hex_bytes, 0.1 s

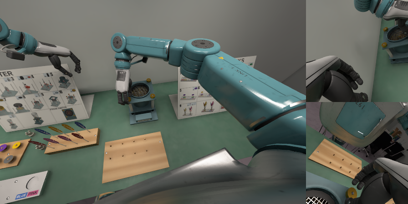R -118 376 308, 0 100 0, -16 0 -99, 31, tips 15 24 124, 21 69 126, 4 70 125. L -358 284 385, 0 100 0, -57 0 -82, 19, tips 15 -30 125, 21 -64 126, 4 -64 125. Base. Head -19 53. Camera 537, 0 80 60, 100 0 0

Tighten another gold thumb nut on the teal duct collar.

8037FB81480C807734AEA800800800800800800800800800800800800800800800CBF800800800800800800800800800800800800800800
